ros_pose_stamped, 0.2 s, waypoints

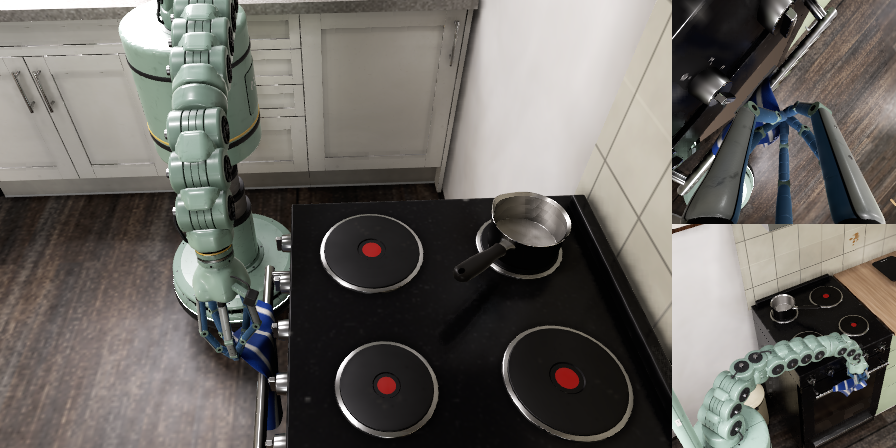R 143 -704 828, 5 -31 -95, -98 18 -12, 0, tips 0 -1 191, 6 -2 193, 2 3 194, -4 6 189, -7 -2 191. Camera 312 -1219 1698, 2 69 -73, 100 -4 -1
pose: {position: {x: 0.1431, y: -0.7036, z: 0.8283}, orientation: {x: 0.623, y: -0.766, z: 0.138, w: 0.077}}
gripper: {position: 0.0000}
thumb: {thumb_x: 0.0000, thumb_y: -0.0008, thumb_z: 0.1909}
index: {index_x: 0.0061, index_y: -0.0020, index_z: 0.1932}
middle: {middle_x: 0.0022, middle_y: 0.0030, middle_z: 0.1937}
ring: {ring_x: -0.0041, ring_y: 0.0057, ring_z: 0.1891}
little: {little_x: -0.0071, little_y: -0.0023, little_z: 0.1910}

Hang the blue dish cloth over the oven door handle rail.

pose: {position: {x: 0.1279, y: -0.7042, z: 0.8094}, orientation: {x: 0.624, y: -0.765, z: 0.139, w: 0.083}}
gripper: {position: 0.0831}
thumb: {thumb_x: 0.0000, thumb_y: 0.0411, thumb_z: 0.1639}
index: {index_x: -0.0522, index_y: 0.0168, index_z: 0.1467}
middle: {middle_x: -0.0337, middle_y: -0.0463, middle_z: 0.1468}
ring: {ring_x: 0.0261, ring_y: -0.0366, ring_z: 0.1539}
little: {little_x: 0.0461, little_y: 0.0144, little_z: 0.1513}
